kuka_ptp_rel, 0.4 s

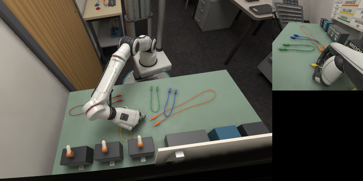R joints 39 49 54 -6 126 -126, 587 -255 0, -34 29 -89, 63 77 0, 0, tips 25 51 154, 26 78 157, 9 64 90, -14 59 80, -31 59 72. Torso joints 287. Base. Camera 927 -282 748, -56 8 -82, 27 96 -9

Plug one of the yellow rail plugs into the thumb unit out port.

PTP_REL {A1 0.92, A2 -2.13, A3 0.58, A4 1.65, A5 -0.36, A6 3.89}
SET_thumb({thumb_x -1.0, thumb_y -1.0, thumb_z 0.1})
SET_index({index_x -0.2, index_y 1.8, index_z 0.3})
